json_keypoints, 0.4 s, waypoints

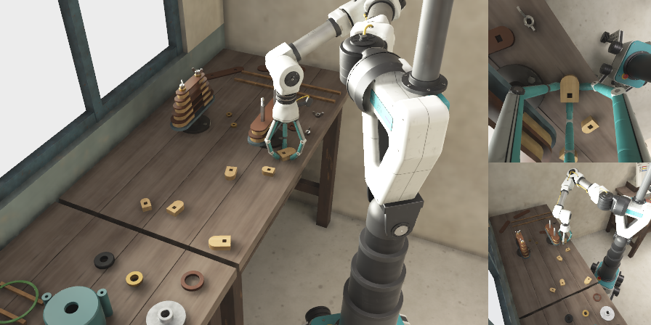R 151 -447 12, 0 0 -100, 22 98 0, 39, tips 0 -27 199, 22 14 199, -22 12 199. Base. Camera 481 841 1051, -12 -77 -63, -98 17 -3
{"arm": {"points": [151.6, -447.3, 132.1, 144.8, -476.2, 12.1, 157.9, -418.2, 12.1], "thumb": [0.0, -27.1, 199.1], "index": [22.0, 14.4, 199.2], "middle": [-21.7, 12.3, 198.7]}, "base": [0.0, 0.0, 0.000]}

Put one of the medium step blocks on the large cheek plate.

{"arm": {"points": [151.5, -446.9, 139.7, 146.5, -468.7, 19.8, 155.9, -425.2, 19.7], "thumb": [0.0, -22.7, 198.0], "index": [17.9, 7.6, 197.2], "middle": [-19.7, 11.3, 198.7]}, "base": [0.0, 0.0, 0.001]}
